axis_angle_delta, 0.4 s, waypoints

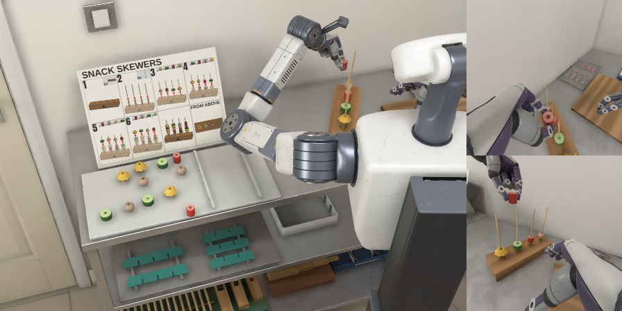R 535 -93 153, -3 48 -88, 94 32 14, 96, tips 15 -12 123, 21 106 124, 4 106 125, -13 107 122, -28 104 102. L 615 94 248, -9 -50 -86, -98 19 -1, 10, tips 15 -29 125, 15 -62 126, 7 -45 64, -10 -42 58, -22 -41 52. Base. Camera -840 372 1261, 72 3 -69, 2 -100 -1

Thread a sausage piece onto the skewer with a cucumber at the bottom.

right position: 0.0 0.0 0.0
left position: -0.2 -1.0 0.1; gripper: 0.0; thumb: 0.1 -0.7 -0.2; index: 0.1 0.7 -0.2; middle: 0.0 0.0 0.0; ring: 0.0 0.0 0.0; little: 0.1 0.0 0.0
base: 0.0 0.0 0.0
